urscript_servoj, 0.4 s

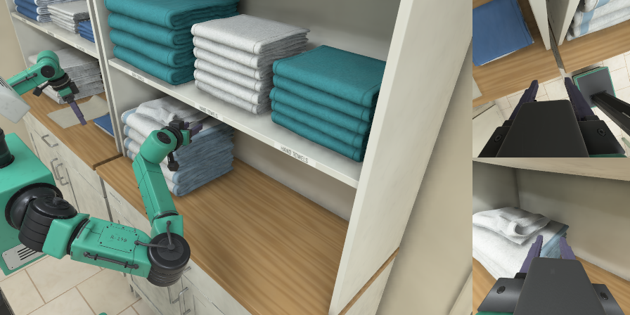R joints 57 50 -57 128 22 -52 53, 567 -44 265, 85 46 -24, 48 -88 2, 34. L joints 101 96 -76 117 99 -98 7, 397 413 184, 24 -7 -97, -26 -97 1, 55. Torso joints 679. Camera -37 -865 810, 58 60 -55, 72 -69 0
servoj([1.0004, 0.8802, -1.0028, 2.2423, 0.3857, -0.8996, 0.9286]) # right
rq_move(145) # right
servoj([1.7714, 1.6836, -1.3277, 2.0403, 1.7335, -1.7168, 0.1208]) # left
rq_move(80) # left
set_torso([0.679])

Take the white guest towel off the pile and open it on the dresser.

servoj([0.9947, 0.8098, -0.8443, 2.2018, 0.8233, -0.9177, 1.1793]) # right
